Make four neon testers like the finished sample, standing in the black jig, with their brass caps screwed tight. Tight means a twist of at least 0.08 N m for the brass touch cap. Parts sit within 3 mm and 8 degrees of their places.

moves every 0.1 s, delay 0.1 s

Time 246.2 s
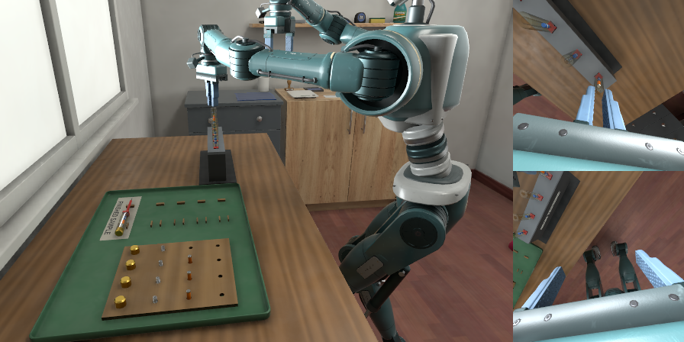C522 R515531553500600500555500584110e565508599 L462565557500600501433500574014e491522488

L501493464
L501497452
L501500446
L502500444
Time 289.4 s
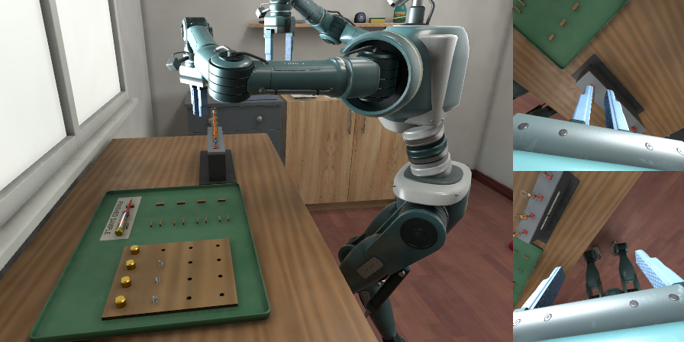C522 R515531553500600500555500584110e565508599 L459562497500600501433499574020e488527428

L496512450
L495516450
L496519450
L497519450
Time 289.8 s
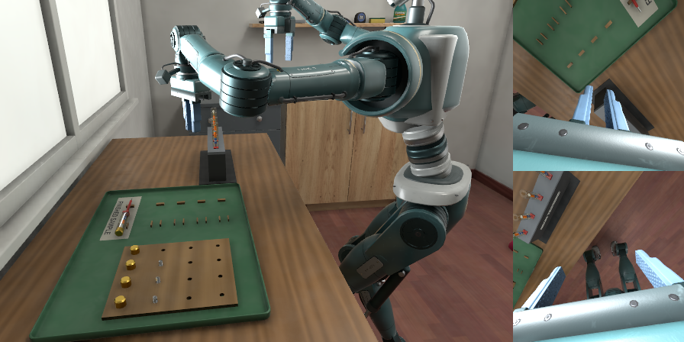C522 R515531553500600500555500584110e565508599 L457568475500600501433499574020e497529410

L497519450
L497519449
L497518450
L497517452
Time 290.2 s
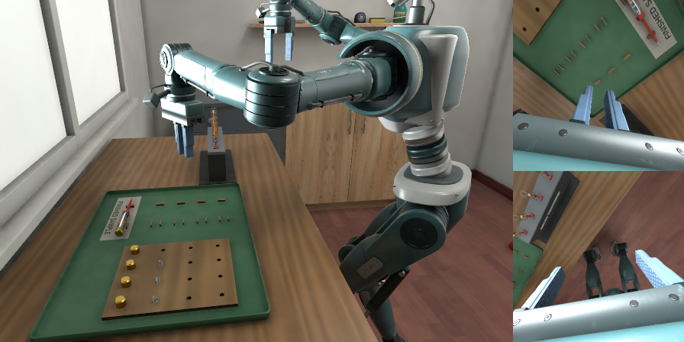C522 R515530553500600500555500584110e565508598 L456577452500600501433500574020e509529397

L498518452
L498518451
L497519449
L496519450
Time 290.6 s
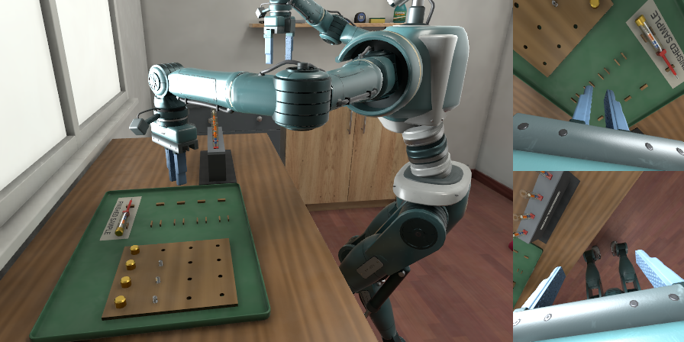C522 R515530553500600500555500584110e565508599 L455585431501600501433500574020e519526389

L496518451
L497518451
L498518453
L498517460
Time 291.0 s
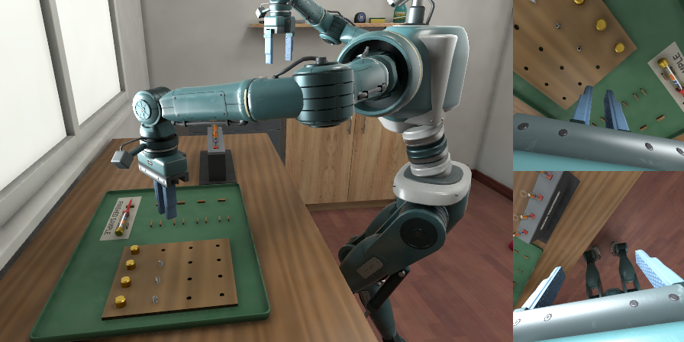C522 R515530553500600500555500584110e565508599 L454593409501600501433500574020e524524386

L498516469
L498515481
L499514490
L499511496
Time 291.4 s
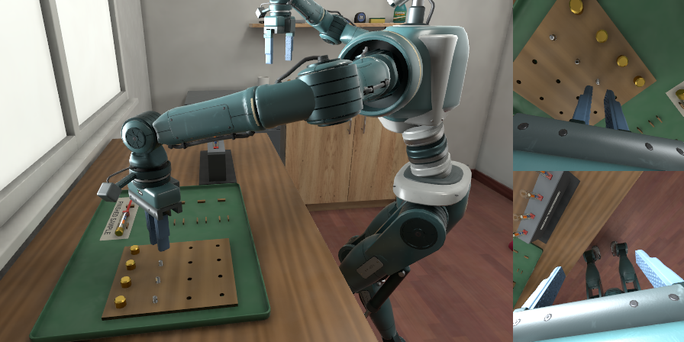C522 R515530553500600500555500584110e565508598 L453600397501600501433500574020e524524386

L499507500
hold
hold
hold
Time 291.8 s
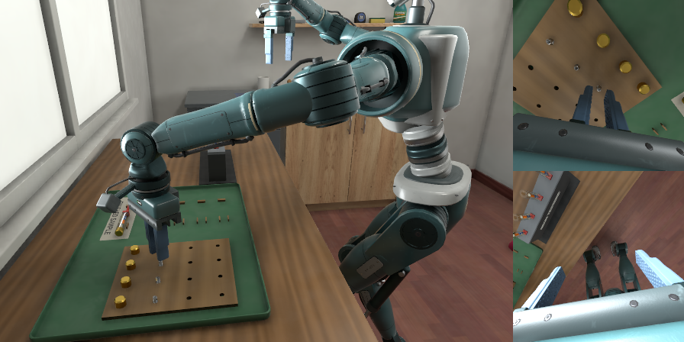C522 R515530553500600500555500584110e565508598 L453602397500600501433500574020e524525386

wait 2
L500505500
L500509500
L500511500
L500510501
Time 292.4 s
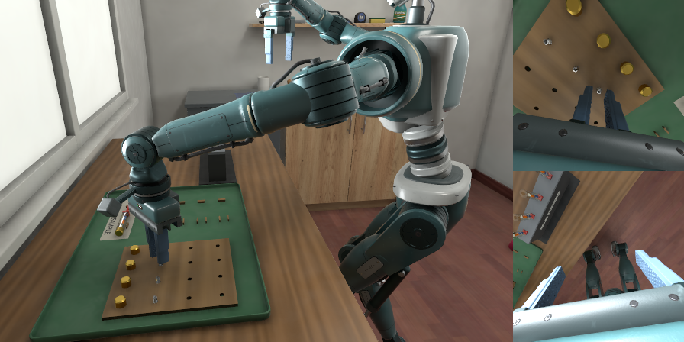C522 R515530553500600500555500584110e565508598 L453606397500600501433500574020e523525387

L500507501
L500504500
hold
hold
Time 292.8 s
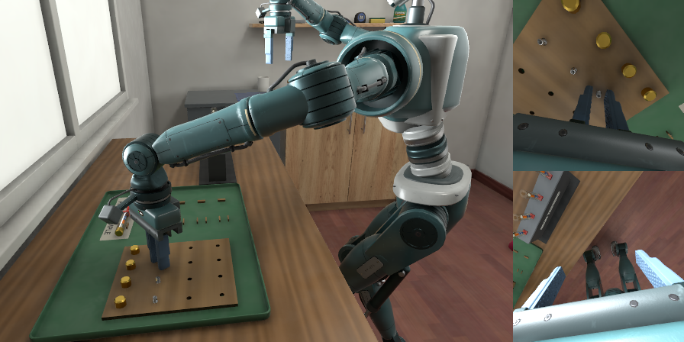C522 R515530553500600500555500584110e565508598 L453608397501600501433500574020e522525387

L500500500500500500480
hold
hold
hold
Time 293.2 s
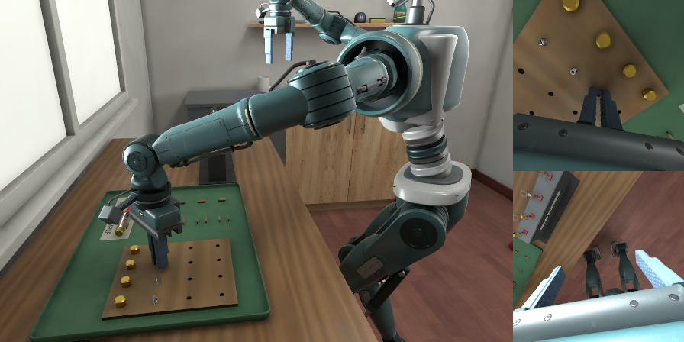C522 R515530553500600500555500584110e565508598 L453608397501600501433500574006e522525387

hold
hold
L500498500
L500492501
L500484502
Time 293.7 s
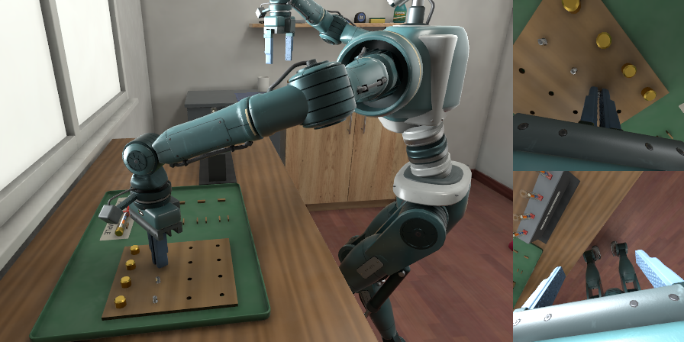C522 R515531553500600500555500584110e565508598 L453606397500600501433500574006e523525387

L501477508
L501474516
L502476530
L503479543
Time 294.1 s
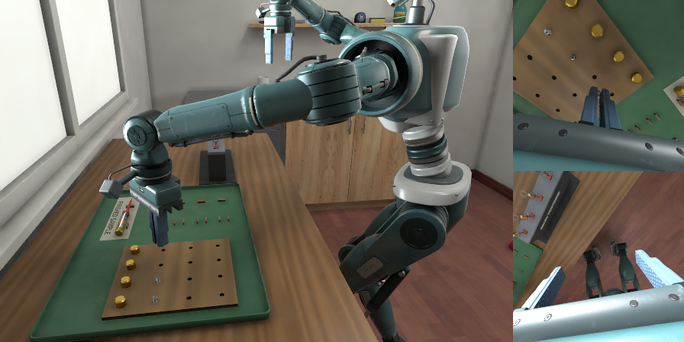C522 R515530553500600500555500584110e565508598 L453596405500600501433500574006e524524386

L504480549
L503479549
L503479551
L504479554
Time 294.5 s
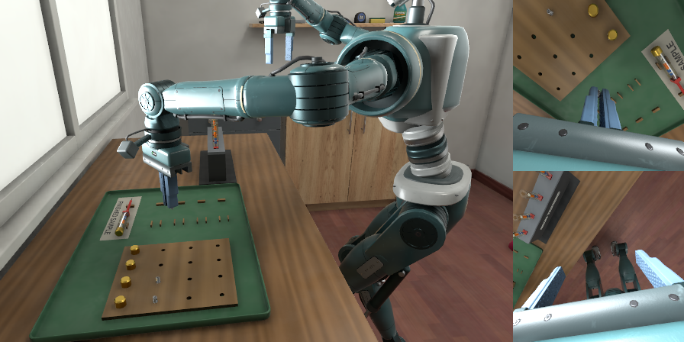C522 R515530553500600500555500584110e565508598 L455586426500600500433500574006e519526389

L505479554
L506480552e478505517
Re501499501 L506480552e476501520
L506480552
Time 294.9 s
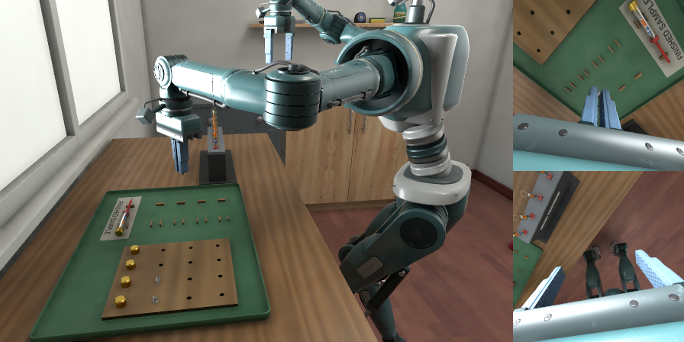C522 R515530553500600500555500584110e565508599 L457577450500600500433500574006e509528397

L504479553
L504481553
L504481551
L504482549
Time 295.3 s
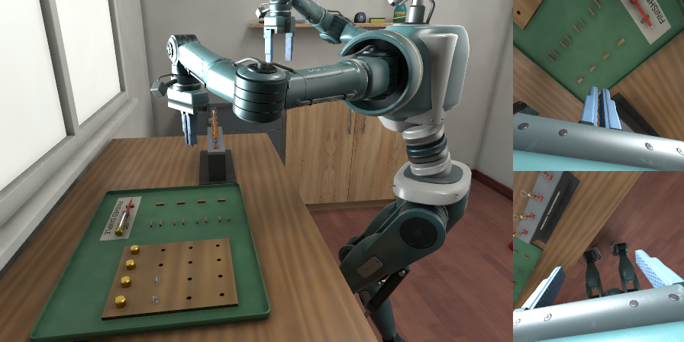C522 R515531553500600500555500584110e566508599 L459568473501600500433500574006e497528410

L504483549
L503484552
L504489554
L504494554
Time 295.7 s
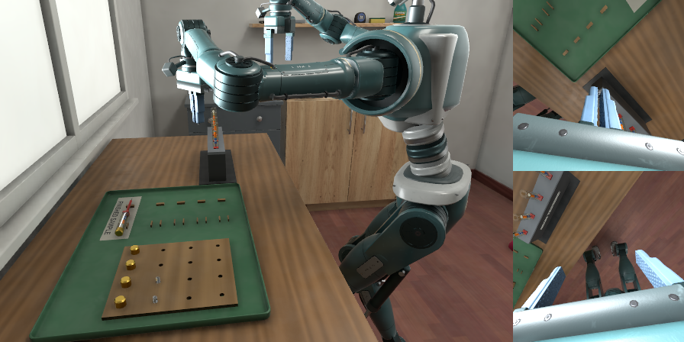C522 R515530553500600500555500584110e566508599 L460562496501600500433500574006e488527429

L504498554e489493546
L505501555e492488546
L505502554e496487545
L504503554e499492547
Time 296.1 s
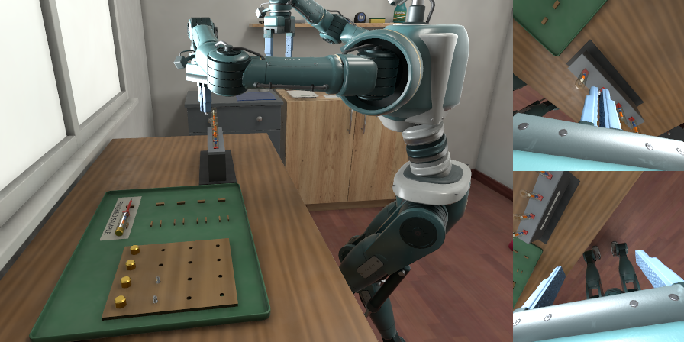C522 R515531553500600500555500584110e566508599 L462562520501600500433501574006e484523450

L503502551e502497546
L504502544e504499541
L503505530
L502508518
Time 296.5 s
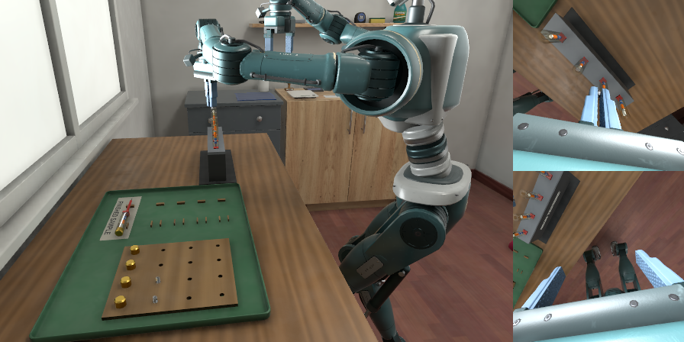C522 R515530553500600500555500584110e566508599 L464563539501600500433500574006e485522468

L500508508
L500505503
L500502501
hold
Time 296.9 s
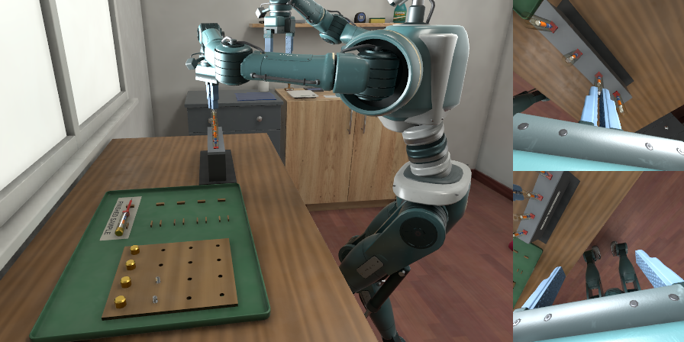C522 R515530553500600500555500584110e566508599 L464565541500600501433500574006e485523470

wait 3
L500501500
L500502501
L500503501
L500503500
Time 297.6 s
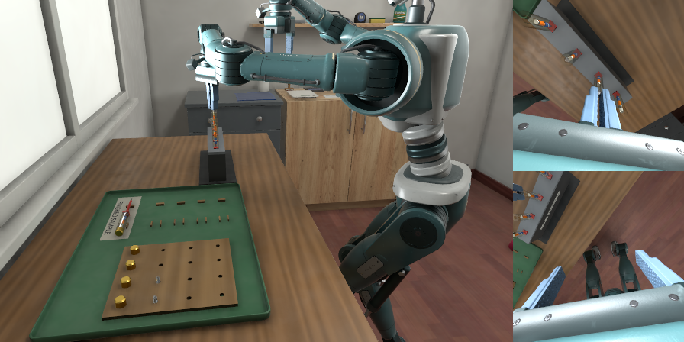C522 R515530553500600500555500584110e566508599 L464566541501600501433500574006e485523470

L500504499
L501505499
L501504500
hold
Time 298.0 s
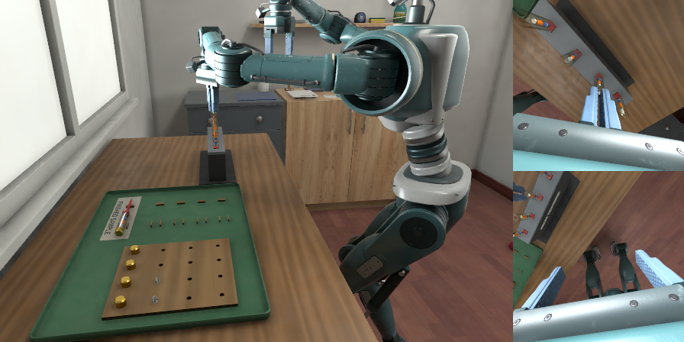C522 R515530553500600500555500584110e566508599 L464568541500600501433500574006e485524470

hold
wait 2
L500500500500500500514
L500500500500500500508
hold
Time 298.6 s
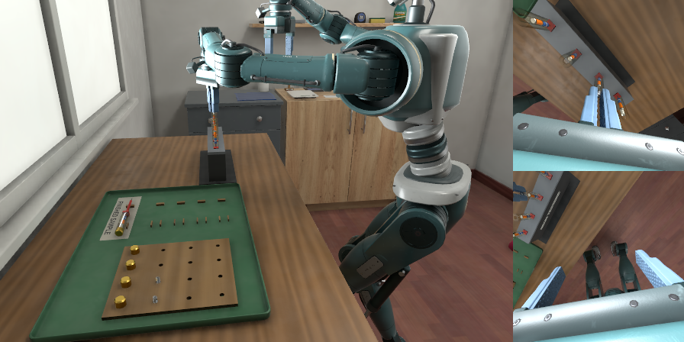C522 R515530553500600500555500584110e566508599 L464568541500600501433500574015e485524470

hold
L500496499
L500489498
L500486491500500500506
